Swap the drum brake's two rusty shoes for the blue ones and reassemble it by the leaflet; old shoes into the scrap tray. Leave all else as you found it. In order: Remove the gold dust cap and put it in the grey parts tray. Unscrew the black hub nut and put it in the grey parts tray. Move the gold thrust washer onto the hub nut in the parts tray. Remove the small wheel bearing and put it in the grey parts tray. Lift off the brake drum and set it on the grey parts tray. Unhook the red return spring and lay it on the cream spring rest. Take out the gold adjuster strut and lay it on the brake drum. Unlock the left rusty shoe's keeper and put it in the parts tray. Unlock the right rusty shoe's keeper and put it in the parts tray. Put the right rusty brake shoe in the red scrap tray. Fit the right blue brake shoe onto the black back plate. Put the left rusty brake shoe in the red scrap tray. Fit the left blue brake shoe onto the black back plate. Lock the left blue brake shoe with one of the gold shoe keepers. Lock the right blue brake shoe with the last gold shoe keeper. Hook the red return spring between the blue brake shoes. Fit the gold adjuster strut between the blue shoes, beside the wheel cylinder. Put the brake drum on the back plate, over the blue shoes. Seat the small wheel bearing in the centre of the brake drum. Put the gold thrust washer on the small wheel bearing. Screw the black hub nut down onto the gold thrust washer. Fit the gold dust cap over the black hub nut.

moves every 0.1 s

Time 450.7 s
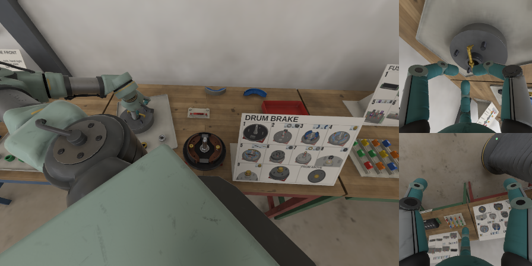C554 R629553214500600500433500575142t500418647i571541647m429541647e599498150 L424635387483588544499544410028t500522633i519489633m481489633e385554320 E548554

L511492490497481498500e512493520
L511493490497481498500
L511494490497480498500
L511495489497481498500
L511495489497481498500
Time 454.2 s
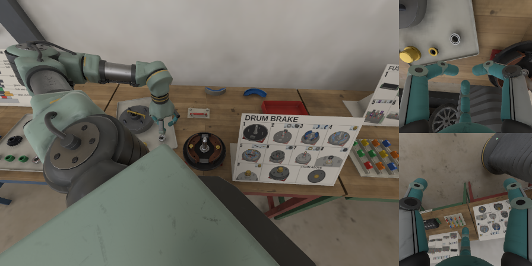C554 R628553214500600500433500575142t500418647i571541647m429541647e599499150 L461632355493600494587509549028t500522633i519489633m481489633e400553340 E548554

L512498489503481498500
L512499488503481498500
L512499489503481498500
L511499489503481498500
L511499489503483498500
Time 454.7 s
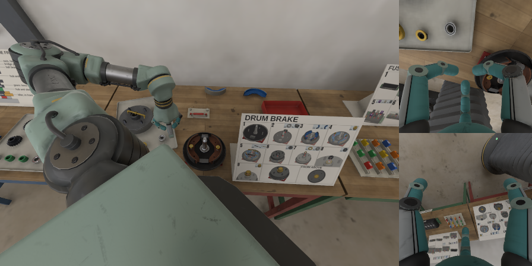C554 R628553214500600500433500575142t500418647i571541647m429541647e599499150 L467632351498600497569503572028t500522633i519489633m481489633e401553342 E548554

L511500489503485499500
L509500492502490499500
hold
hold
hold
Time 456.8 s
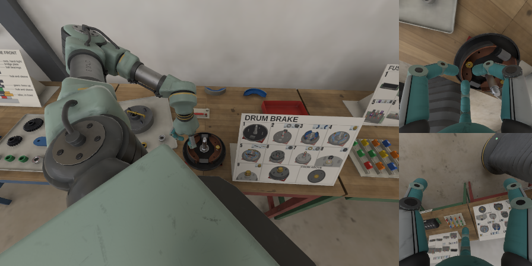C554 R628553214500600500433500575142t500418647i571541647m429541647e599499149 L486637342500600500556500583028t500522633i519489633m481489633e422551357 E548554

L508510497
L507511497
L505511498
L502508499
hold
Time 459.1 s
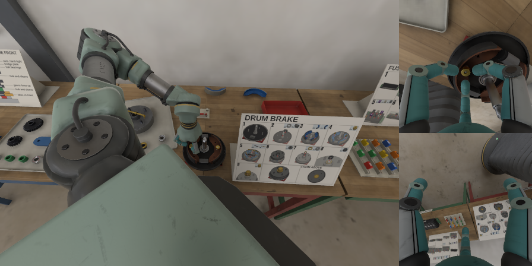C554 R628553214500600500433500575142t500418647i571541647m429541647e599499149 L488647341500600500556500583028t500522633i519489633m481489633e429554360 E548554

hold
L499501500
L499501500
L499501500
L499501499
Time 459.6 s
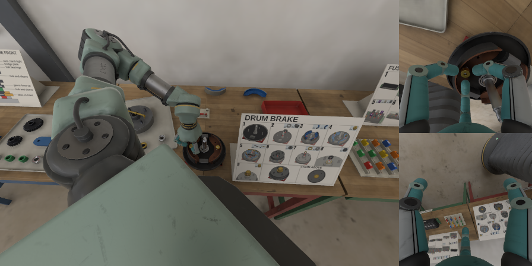C554 R628553214500600500433500575142t500418647i571541647m429541647e599499149 L488647341500600500556500583028t500522633i519489633m481489633e430554360 E548554

L499502499
hold
L499501499
L499499499
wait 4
Li500500501
Lt500494500i496502501m505503500
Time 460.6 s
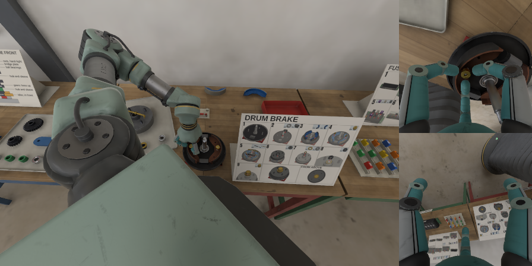C554 R628553214500600500433500575142t500418647i571541647m429541647e599499149 L488648341500600500556500583028t500522633i519489632m481489633e430555360 E548554

L500499499
Li496502500
L500499500t500496500i495503500m505503500
Lt500496500m505503500
Lt500496500i496503500m502501500
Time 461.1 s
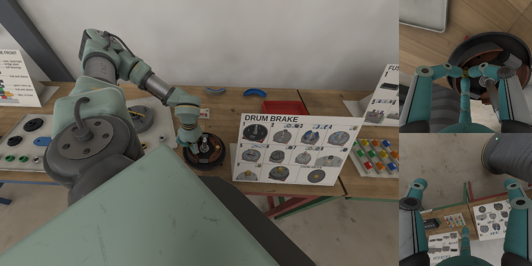C554 R628553214500600500433500575142t500418647i571541647m429541647e599499149 L488648341500600500556500583013t500514633i512493633m487492634e430555360 E548554

Lt500495499i496503500m500500499
Lt500498498i496502498m505503497
Lt500497497i495503496m507504496
hold
Lm507504496
Lt500496497i494503495
Li493504495m508505495
hold
Lt500495496i492505493m510505494
hold
Lt500494495i490505492m511506493
hold
Lt500492495i489506491m512507492
hold
Lt500491494i487507490m514507491
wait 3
L500498499
hold
L500497499t500493495i488506491m512506492
Lt500494496i490505492m510505494
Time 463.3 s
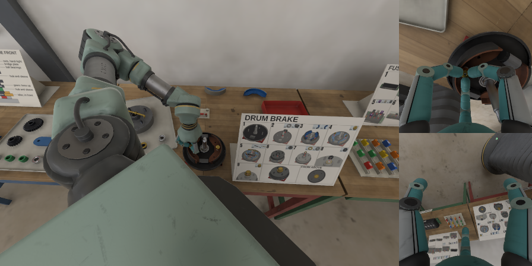C554 R628553214500600500433500575142t500418647i571541647m429541647e599499149 L489648341500600500556500583012t500513633i512493633m487493633e430555360 E548554

L499496499m511506493
Lt500493495i488506490m512506492
Lt500492494i487507489m513507491
Lt500491494m514507490
hold
hold
Lt500487490i482510483m519510484
Lt500485488i480511480m521511481
Li479511480
hold
hold
hold
hold
hold
L499496499
hold
L499495499
hold
L499494499
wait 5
L499495499
L499496499
L499498499
L499499499
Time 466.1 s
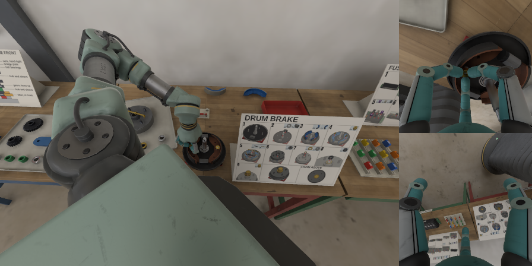C554 R628553213500600500433500575142t500418647i571541647m429541647e599499149 L488648341500600500556500583012t500513633i512493633m488493634e429555360 E548554

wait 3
Lt500487490i480511481m520510484
Lt500490492i484509485m517508487
hold
hold
L499499499500496500500
L499499499500492500500
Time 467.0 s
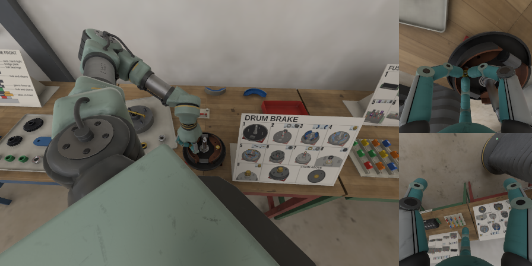C554 R628553214500600500433500575142t500418647i571541647m429541647e599499149 L488648341500600500555500584012t500513633i512493633m488493634e430555360 E548554

L499499499500489500500
L499499499500489500500
L499499499500489500500t500489492i482508484
L499498500500489500500t500487491i480509482m517510486
L498499500500488500500t500486489i477509479m519511483
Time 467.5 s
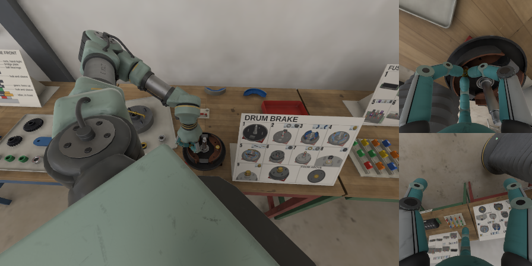C554 R628553214500600500433500575142t500418647i571541647m429541647e599499149 L488648341500600500541500591012t500513633i513494633m489492633e429555360 E548554

L498499500500488500500t500485488m519512482
L498499499501488500500i476509478m519513482
L498498499501488500500t500485489
L498499499500488500500
L498499500500488500500
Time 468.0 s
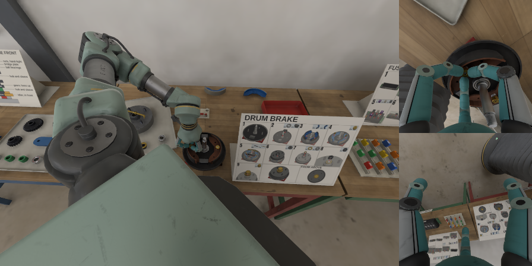C554 R628553214500600500433500575142t500418647i571541647m429541647e599499149 L488648341500600500524500597012t500513633i514495633m489491633e429556359 E548554

L498499499500488500500
L498499499500489500500
L498499499500492500500
Li476508478m518514482
hold
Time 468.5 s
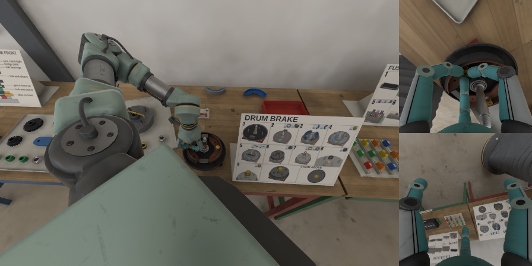C554 R628553214500600500433500575142t500418647i571541647m429541647e599499149 L488647341500600500510500599012t500513633i513494633m489491633e428556359 E548554

hold
hold
L499499499500504500500
L499499499500507500500
L499499499500509500500
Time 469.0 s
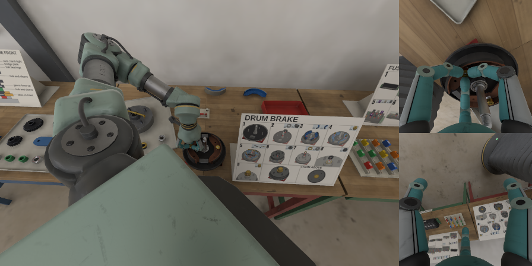C554 R628553214500600500433500575142t500418647i571541647m429541647e599499149 L488647341500600500514500599012t500513633i512494633m488492634e428556359 E548554

L500499499500510500500
L500499499500510500500t500487490i479508480m518512484
L500499499500510500500t500489492i482506484m516510487
L500499499500510500500t500488491i480507482m518511485e506495503
L500499499500510501500t500486490i479509480m521512483e506496503
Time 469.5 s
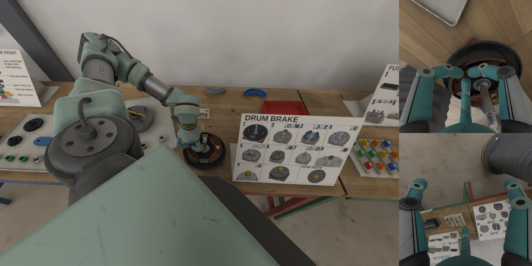C554 R628553214500600500433500575142t500418647i571541647m429541647e599499149 L488647341500600500528500596012t500513633i510493633m486493633e429556359 E548554

Lt500486489i479509479m522512482
Li479510479
hold
hold
hold
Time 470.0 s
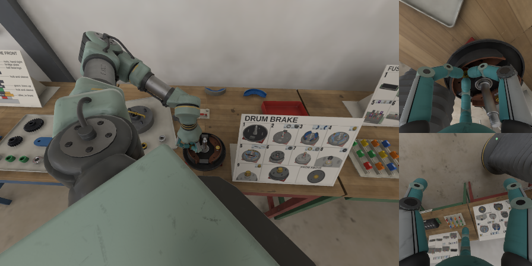C554 R628554214500600500433500575142t500418647i571541647m429541647e599499149 L488648341500600500533500594012t500513633i510493633m486493633e429556359 E548554

L501499499500504500500
L501498499500507500500
L501498499500510500500
L501499499501510500500
L501499499501510500500
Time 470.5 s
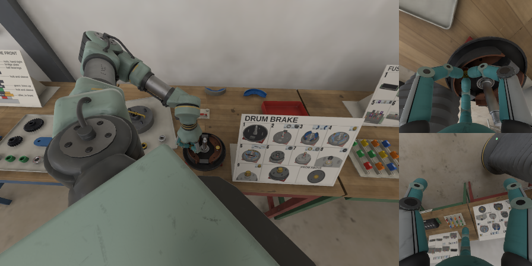C554 R628554214500600500433500575142t500418647i571541647m429541647e599499149 L488648341500600500543500590012t500513633i510493633m486493633e429556359 E548554

L501498498500510500500
L501498499500511500500m523511482
L501498499500510500500
L501498498500507500500
hold
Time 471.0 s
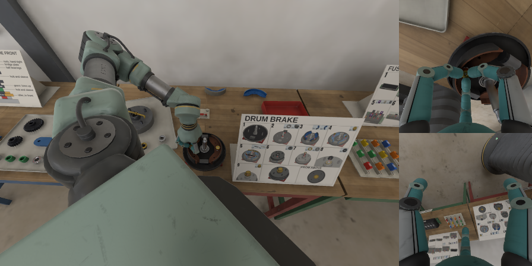C554 R628554214500600500433500575142t500418647i571541647m429541647e599499149 L488648341500600500555500584012t500513633i510492633m486493633e430556359 E548554

hold
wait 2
L501498498501504500500
L501498498501507500500i480511479m523510482
L501498498500510500500
L501498498500511500500
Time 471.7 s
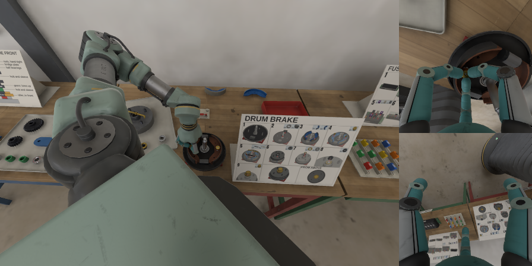C554 R628554214500600500433500575142t500418647i571541647m429541647e599499149 L488648341500600500560500580012t500513633i510492633m486494633e430555360 E548554

L500498498500511500500
L500498498501511500500
L500498498500510500500
L500498498500510500500i481512479m524508482
L500498498500507500500
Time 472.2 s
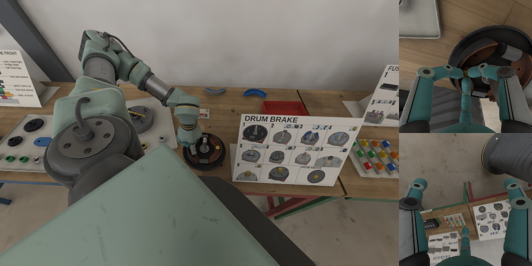C554 R628554214500600500433500575142t500418647i571541647m429541647e599499149 L488648341500600500572500570012t500513633i510492633m486494633e429555359 E548554

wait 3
Lt499486489i481514479m525507482
hold
hold
L500498498500504501500
L500498498500508501500
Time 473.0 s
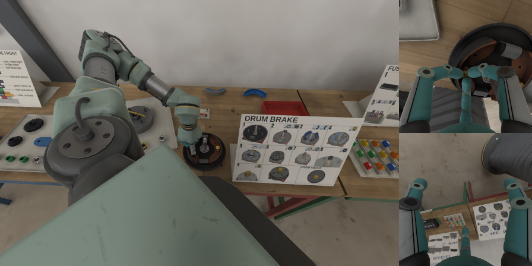C554 R628554214500600500433500575142t500418647i571541647m429541647e599499149 L488648341500600500575500566012t500513633i510491633m486494633e430555360 E548554

L500498498500510500500
L500498498501511500500t499486489i482515478m526506481
L500498498501511500500
L500498498500511500500
L500498498500510500500t499486489i482517478m526504481
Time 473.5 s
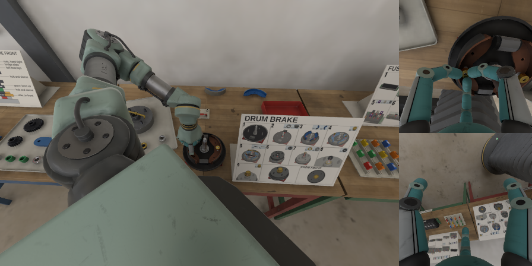C554 R628554214500600500433500575142t500418647i571541647m429541647e599499149 L489648341500600500584500554012t500513633i510490633m486495633e430555360 E548554

L500499498500510500500
hold
Lt499486489i483518478m527503481
L500499498500502500500
hold
Lt499486489i483519478m527502481
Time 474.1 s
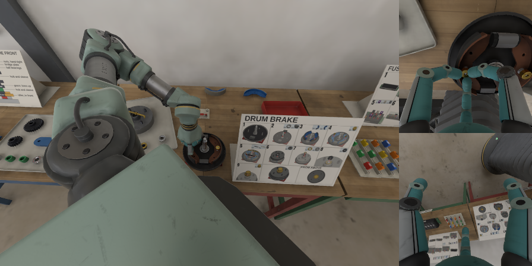C554 R628554214500600500433500575142t500418647i571541647m429541647e599499149 L489648341500600500588500548012t500513633i510490633m486495633e430555360 E548554

hold
hold
L499498499500494500500t499486489i484520478m527502481
L499498499500487500500
L499498499500481500500
L499498499501479500500
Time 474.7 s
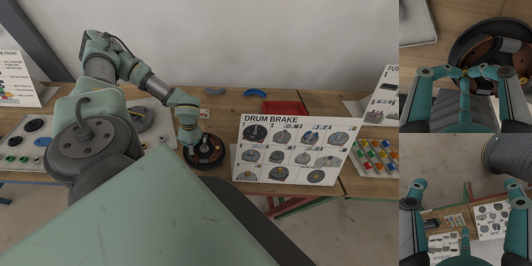C554 R628554214500600500433500575142t500418647i571541647m429541647e599499149 L488648341500600500579500562012t500514633i512491633m490492633e430555360 E548554

L499498500501479500500t499485489i482520477m524504482
L499499500500479500500t499485489m522505483
L499499501500479500500
L498499501500480500500t499485488i480518477m519507484
L497499501500486500500
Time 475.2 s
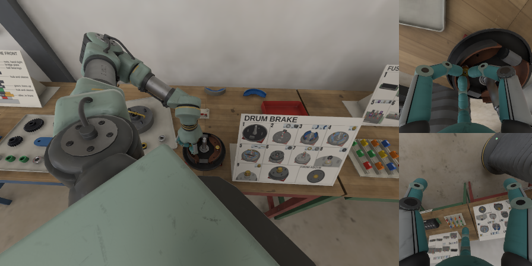C554 R628554214500600500433500575142t500418647i571541647m429541647e599499149 L489648341500600500556500583012t500514633i515494633m493489633e429557360 E548554

Lt499485489i479516477m517509485
hold
L497499501
hold
Lt499485488i478515477m516511485
hold
L497499501500498500500
L497499501500492500500m515512485
L497499501500485500500
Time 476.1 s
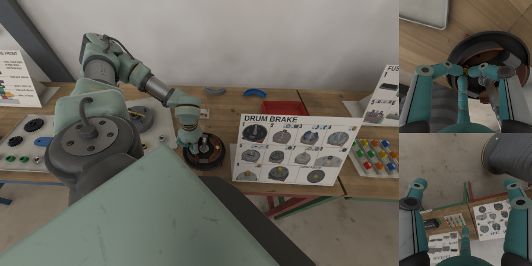C554 R628554214500600500433500575142t500418647i571541647m429541647e599499149 L489648341500600500551500586012t500514634i515494633m493489633e429557360 E548554

L497499501500480501500
L497499501500479501500i477514476m514513485
L497499501500485500500
L497499501500492500500
hold
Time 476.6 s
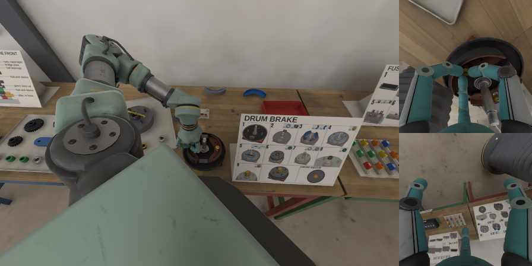C554 R628554214500600500433500575142t500418647i571541647m429541647e599499149 L489648341500600500530500595012t500514634i514494633m493490633e428558359 E548554

Lt500484488i477514476m514514485
hold
hold
L498499501500492500500
L498499501500485500500m514515485
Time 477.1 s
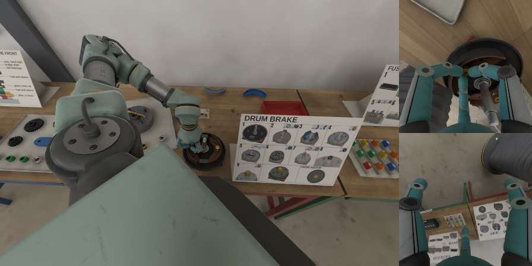C554 R628554214500600500433500575142t500418647i571541647m429541647e599499149 L489648341500600500527500596012t500514634i514494633m492490633e428558359 E548554

L498499501500480500500
L497499500500480500500
L498500500500485501500
L498500500i478514476m514516485
hold
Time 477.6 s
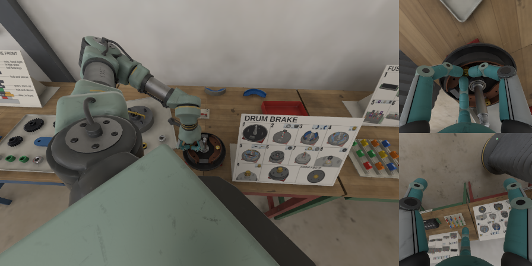C554 R628554214500600500433500575142t500418647i571541647m429541647e599499149 L489648341500600500504500600012t500515634i513494633m491491633e428558359 E548554

hold
L498500500500500500500t500487491i483511483m511512489
Lt500495497i494504495m505504497
Lt500501500i501500500m500499500
Lt500502500i503499500m499499500
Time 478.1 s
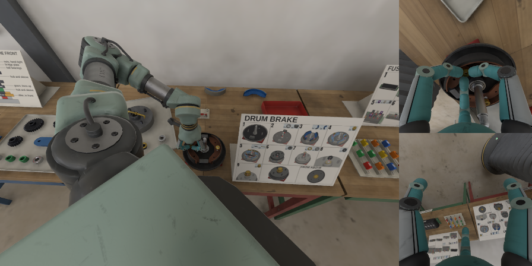C554 R628554214500600500433500575142t500418647i571541647m429541647e599499149 L489648341500600500503500600012t500515633i512493633m490491634e428558359 E548554

Lt500504500i504498500m497498500
Lt500505500i505498500m496498500
Lt500505500i505497500m492497500
Li503498500m494499500
Lt500501499m496500499
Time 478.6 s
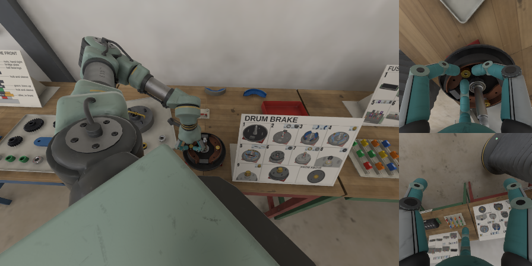C554 R628554214500600500433500575142t500418647i571541647m429541647e599499149 L488648341500600500503500600026t500521633i518490633m483489633e428558359 E548554

hold
hold
hold
L499499501500508500500
L499499502500517500500
L499499502500532500500e504496502
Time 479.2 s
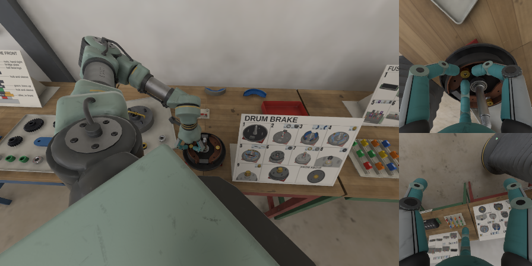C554 R628554214500600500433500575142t500418647i571541647m429541647e599499149 L488648342500600500515500599026t500521633i518490633m482489632e428558359 E548554

L499499500500543500500e505494503
L499499499500551500500e505494503
L500499499500554500500e505495503
L500499499500554500500e505495503
L500500500500551500500e505496503
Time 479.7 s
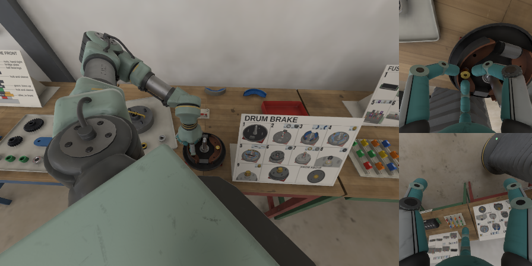C554 R628554214500600500433500575142t500418647i571541647m429541647e599499149 L488648342499600500580501560026t500521633i518490633m482489632e429556360 E548554

L499499499500536500500e504497502
Le503499501
hold
hold
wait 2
Lt500494500i495502500m504503500
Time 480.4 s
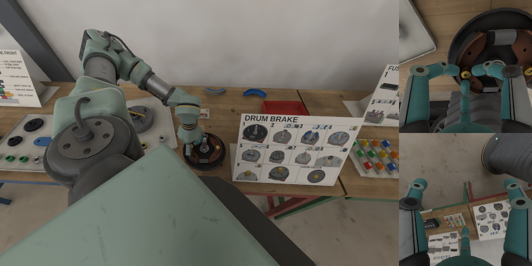C554 R628554214500600500433500575142t500418647i571541647m429541647e599499149 L488648342499600500592501539026t500521633i518490633m482489632e430555360 E548554

hold
Lt500495500i495503500m504503500
Lt500496500i495503500m504503500
Lt500496500i495503500m504503500
Lt500496500i495503500m499500500
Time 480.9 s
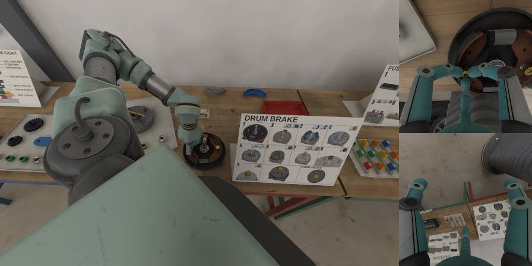C554 R628554214500600500433500575142t500418647i571541647m429541647e599499149 L488648342499600500592501539013t500514633i512493633m486492633e430555360 E548554

Lt500500499i498501499m502501499
L499500500t500497497i495503495m506504496
hold
Lm506503496
Lt500496497i495503496m507503496
Li494504496m508504496
Lt500495497i493504495m508504495
Lt500495496i492505494m509505494
L500500500500496500500
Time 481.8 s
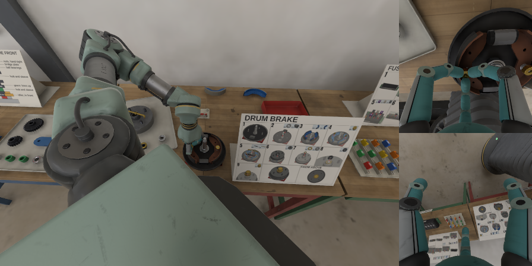C554 R628554214500600500433500575142t500418647i571541647m429541647e599499149 L488648342499600500592501540012t500514633i511494633m486492633e430555360 E548554

L500500500500489500500t500493495i491505493m510506493
L500499500500479499500
L500499500501469499500i489506492m511507492
L500499500501462500500
L500499500500459500500t500491494i488507491m513507491e500502500
